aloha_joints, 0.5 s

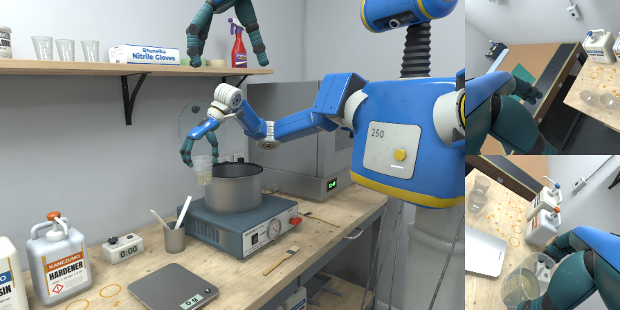R joints 27 63 -3 119 57 -92 34, 542 -326 335, 0 0 -100, 100 0 0, 62, tips 14 6 124, 21 83 125, 4 84 125. L joints 112 57 -68 86 86 -91 54, 604 99 598, 0 0 -100, -100 0 0, 96, tips 15 12 123, 21 -106 124, 4 -106 125. Torso joints 796. Base. Camera 795 573 549, -36 -91 -21, -93 38 -4
[1.959, 0.987, -1.180, 1.494, 1.509, -1.596, 0.945, 1.00, 0.015, 0.012, 0.123, 0.021, -0.106, 0.124, 0.004, -0.106, 0.125, 0.470, 1.098, -0.047, 2.076, 0.992, -1.609, 0.591, 0.65, 0.014, 0.006, 0.124, 0.021, 0.083, 0.125, 0.004, 0.084, 0.125, 0.796, 0.000, 0.000, 0.000]

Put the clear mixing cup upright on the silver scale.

[1.959, 0.988, -1.180, 1.495, 1.510, -1.596, 0.946, 1.00, 0.015, 0.012, 0.123, 0.021, -0.106, 0.124, 0.004, -0.106, 0.125, 0.612, 0.967, -0.253, 1.954, 0.841, -1.565, 0.624, 0.50, 0.015, 0.019, 0.124, 0.021, 0.075, 0.125, 0.004, 0.080, 0.125, 0.796, 0.000, 0.000, 0.000]
